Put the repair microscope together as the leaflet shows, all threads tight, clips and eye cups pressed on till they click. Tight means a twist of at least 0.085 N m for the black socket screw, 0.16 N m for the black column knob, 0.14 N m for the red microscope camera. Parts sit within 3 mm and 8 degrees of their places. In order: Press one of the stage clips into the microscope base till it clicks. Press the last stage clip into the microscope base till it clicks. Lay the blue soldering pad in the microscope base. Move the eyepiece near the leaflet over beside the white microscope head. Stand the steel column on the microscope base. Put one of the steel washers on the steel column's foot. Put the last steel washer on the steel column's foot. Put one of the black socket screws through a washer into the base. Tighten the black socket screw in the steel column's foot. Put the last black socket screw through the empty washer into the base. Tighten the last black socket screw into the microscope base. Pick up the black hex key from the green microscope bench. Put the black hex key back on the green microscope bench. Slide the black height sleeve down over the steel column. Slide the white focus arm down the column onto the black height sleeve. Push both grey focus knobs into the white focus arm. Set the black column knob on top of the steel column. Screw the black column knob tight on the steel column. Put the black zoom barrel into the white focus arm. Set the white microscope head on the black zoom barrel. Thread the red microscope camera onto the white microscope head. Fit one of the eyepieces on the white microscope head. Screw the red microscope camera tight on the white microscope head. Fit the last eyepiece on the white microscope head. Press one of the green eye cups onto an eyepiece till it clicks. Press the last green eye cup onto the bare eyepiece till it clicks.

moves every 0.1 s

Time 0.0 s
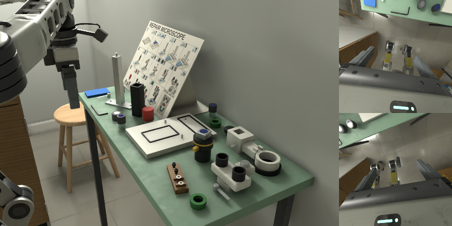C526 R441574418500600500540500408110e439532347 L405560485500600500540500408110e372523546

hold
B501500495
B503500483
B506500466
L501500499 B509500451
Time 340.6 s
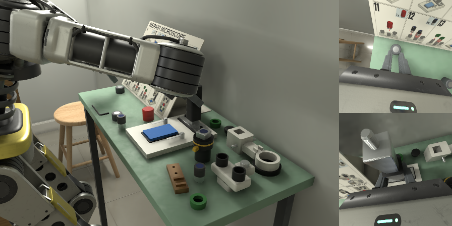C526 R519599464562571534548500412036e502543377 L444609539544587523545501411018e364531562

R499511500
R499508500
R500505500
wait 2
R500502500
R500503500
hold
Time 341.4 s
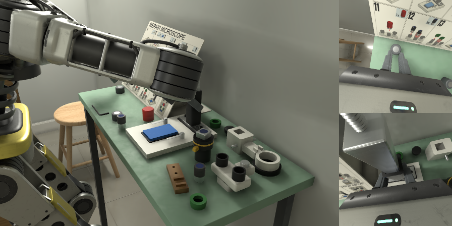C526 R519602464562571534548500412036e502546377 L444608539544587523545501411018e364531562

hold
R500502499500500500520
R501501499
hold
hold
hold
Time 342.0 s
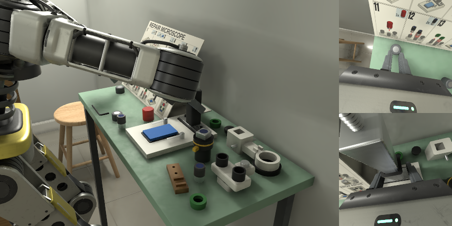C526 R519602464562571534548500412056e502546377 L444608539544587523545501411018e364531562

hold
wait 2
R497497499 L500500500500500500538
R494494497
R490488494
R486483492
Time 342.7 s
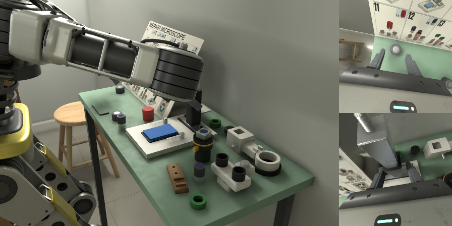C526 R517599462562571534548500413056e502545375 L444608539544587523545501411056e364531562

R483480490499499500500e501488493
R484479489498497500500
R492481488496494501500 L501502500
R501486487494490502500 L502504501
R508488487493487502500 L503507501499500499500
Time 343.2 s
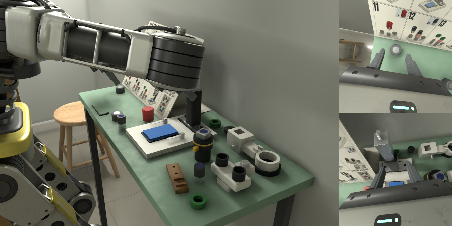C526 R512589455557574536558495419056e501537368 L444610539544587523545501411056e365531562

R511490487492486503500 L505510502
R511490487491485503500 L506511502
R511490487491485503500 L505511502
R510491487492485502500 L505511503
R511492487492485502500 L506511503
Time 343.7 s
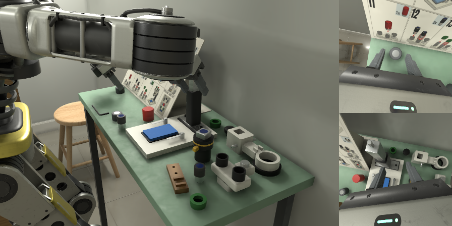C526 R517583448542582538579487440056e498528357 L447616541545586522545500411056e370532563

R512495487491485503500 L506511503
R513497488491485503500e496488493 L505510503
R514500489491485502500 L504508502
R515502490492485502500 L502505502
R516505490492485502500
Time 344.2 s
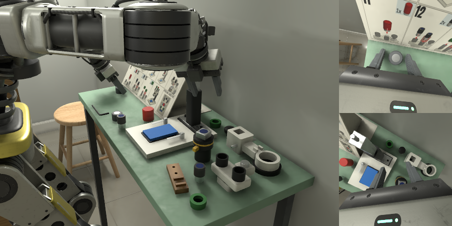C526 R525583442528590534593484467056e496524353 L449620542545586522545500411056e374534564

R517506490492485502500
R517506490491485502500
R516506490491485502500
R516506489491485502500
R516507489491485503500
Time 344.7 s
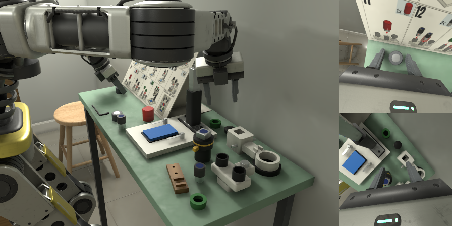C526 R533586437516595526599485494056e497523356 L449620542545586522545500411056e374534564

R516507490491485503500
R517506490492485502500
R517505489492485502500
R517506488491485502500
R517510490492486502500e506500517
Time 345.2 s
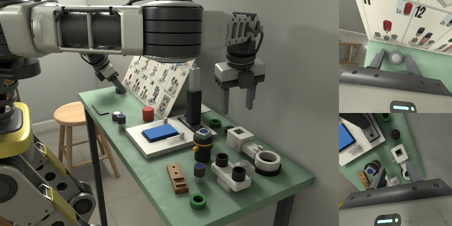C526 R543590430505599512596492527056e500524363 L449620542545586522545500411056e374534564

R516514491493487501500
R516521493493489501500
R516526494494491501500
R514527495495493501500
R512524496496494500500
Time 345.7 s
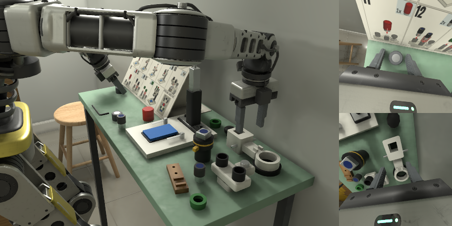C526 R551602427500600502590499544056e503529373 L449620542545587522545500411056e374534564

R508517497498495500500
R505510498499497500500
R503504500
hold
hold
hold
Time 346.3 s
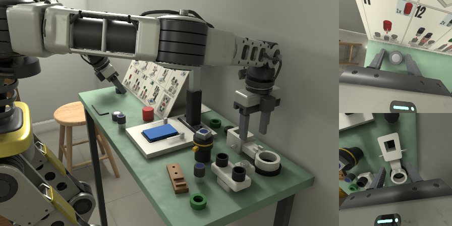C526 R553606426500600500588500547056e504532377 L449620542545586522545500411056e374534564

R500502500
R500505500
R500510500
R499514500
R499517500
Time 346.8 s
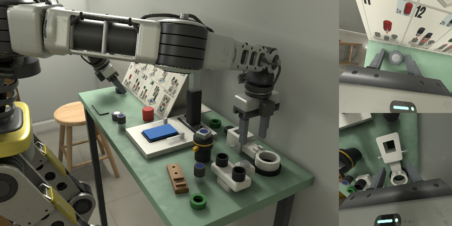C526 R553610426500600500588500547056e504534378 L449620542545586522545500411056e374534564

R500517500 L501500499
R500516500e501505506
R500515500
R500511500
R499508500
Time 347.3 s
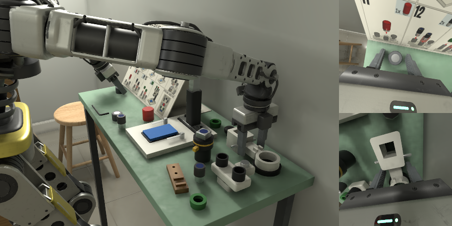C526 R553618426500600500588500547056e504538380 L450620541545587522545500411056e374534564

hold
hold
hold
R500500500500500500460 L500501500500500500460
R500500500500500500460 L500501500500500500460
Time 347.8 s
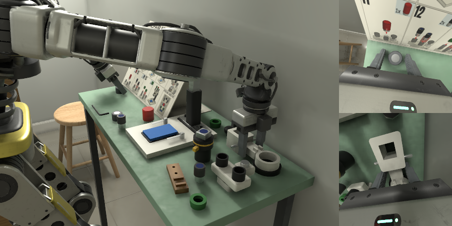C526 R553619426500600500588500547033e503538380 L450620542545586522545500411038e374534564

R500500500500500500460 L500500500499500500460
R500500500500500500490 L500500500499500500490
R500500500500500501490 L500500500500500500490
R500500500500500500490 L500500500500501500490
R500500500500500500500
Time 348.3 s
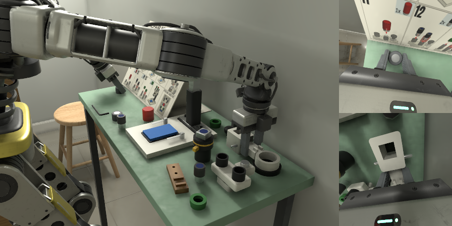C526 R553619426500600500588499547032e503538380 L450620542545587521544499410035e374534564

hold
hold
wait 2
R500497500 L500497499
R500494500 L499494499
R500487500 L498488500
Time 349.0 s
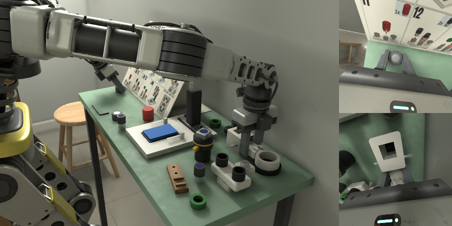C526 R553618426500600500588500547032e504538380 L449619541545587521544499410035e373533564

R500480500 L498483500
R500472501 L499478498498499500500
R499469500500501500500 L501476495496498500500
R497469501500504500500 L505480491492496500500
R495471501500507500500 L508484488489494500500
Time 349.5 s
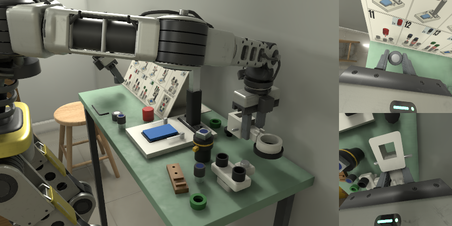C526 R552605426500600500589500545032e504531376 L450608539544588517547493412035e368531563

R492473502500510500500e499484493 L510486487487494500500e502499501
R490475503500512501500e499484494 L510486487487494500500e503498501
R488475504500513501500e499486495 L510487487487494500500
R488476504500514500500 L510487487487494500500
R488476504500514500500 L510487487486494500500
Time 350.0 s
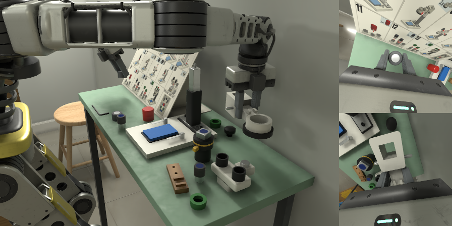C526 R548592428500600500596500526032e503523372 L455601533543590502556475421035e370529563

R488476504500514500500 L510486486486494499500
R487476505500514500500 L510486486487494499500
R487477506500514500500 L510487487487494500500
R487478506500514501500 L509487487487493500500
R486479507500514501500 L509487486487494500500
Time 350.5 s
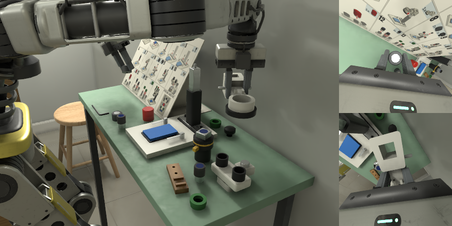C526 R541580430500600500600500500032e502518370 L460594525544588484565457437035e372528564

R485480507500514500500e498488499 L510487486487494500500
R484482508500514500500e498488499 L510487486486494500500
R484484509501514500500e498490500 L509487486486494500500
R483486510501514500500 L510488485487494500500
R481487510500514500500 L511489484487494500500
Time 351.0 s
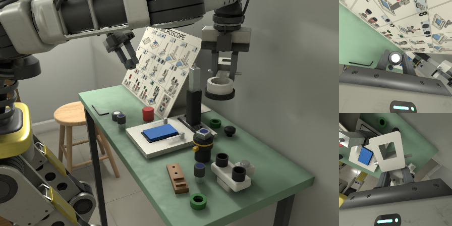C526 R531570435500600500595500470032e501513370 L466586517547582467572443460035e375528564

R481488510500514500500 L512489484487494499500
R481489511500514500500 L512490483487493499500
R482489512500514500500 L513490481486493500500e513497502
R482489512500514500500 L514491480486494500500
R481490511500514500500 L515491481487494500500
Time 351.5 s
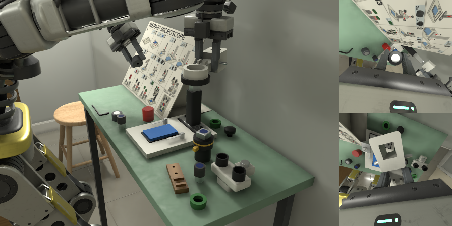C526 R521564441500600500584499446032e501509372 L473581507552571453575436485035e381528565

R481490512500514500500 L514491480487494500500
R482489513500514500500 L514490479487494499500
R482491514500514501500e499490510 L514491479487494500500
R482493514500514501500e499490511 L514491480486494500500
R484496515500514500500e499492512 L514491480486494500500
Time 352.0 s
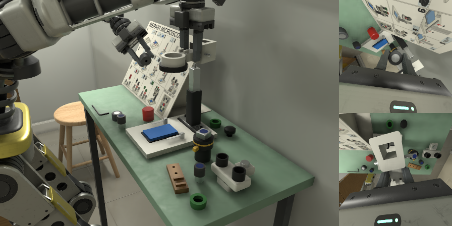C526 R512560448500600499566500425032e500504377 L481576496558558443576435510035e389529565

R485498516501514500500 L514491480487494500500
R486501516501513500500 L515491480487493499500
R488504514500512500500 L515491480487493499500
R492510509500508500500 L512492482489495500500
R497513504 L509493486491496500500
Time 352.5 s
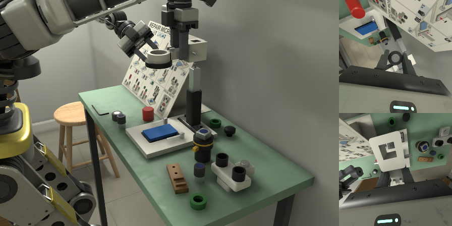C526 R505562456500600500548500412032e501503384 L489571485564544438573440533035e398531564

R499512500 L506495490494497500500
R499507500 L503497494497498500500
R500502500
L500500500499500500500
hold
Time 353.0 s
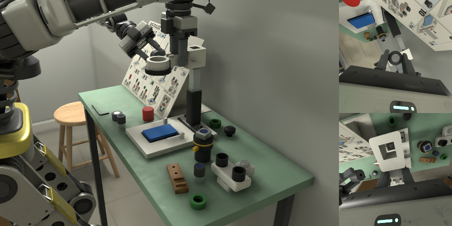C526 R505566456500600500548500412032e501505384 L490570482566540437572443539035e400534563

R500499500
hold
R500501500500500499500
R501503500
R501503500
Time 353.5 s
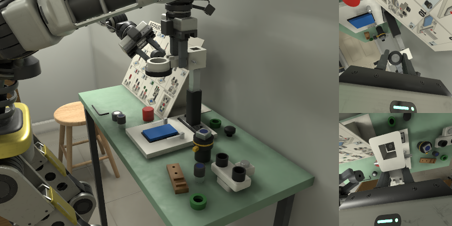C526 R505567456500600500548500412032e501505384 L490570482566540437572443539035e400534563

R501503500
hold
hold
hold
R500499499
R500500499
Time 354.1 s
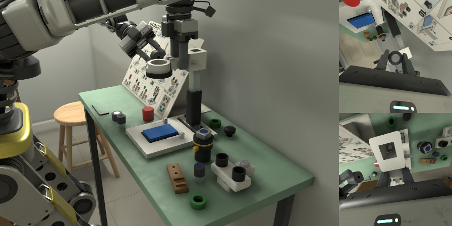C526 R505568456500600500548500412032e502506384 L490570482566540437572443539035e400534563

R500501500
R500502500
hold
R500500500
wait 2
R500501500
